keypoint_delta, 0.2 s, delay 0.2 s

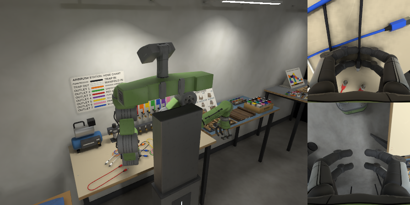R 496 788 1169, 0 100 0, -34 0 94, 25, tips 18 -20 131, 18 21 131, -18 20 131, -18 -21 131. L -182 984 1172, 1 100 3, 88 0 -47, 2, tips 18 10 131, 18 -8 132, -18 -16 131, -18 15 131. Base. Camera 982, -1 39 92, 100 3 0

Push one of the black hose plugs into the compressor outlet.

R500500500501500495498500504i500500500m500500500r500500501 L499498499497501503505501499t500492494i500513492m500511494r500489494 B500500500
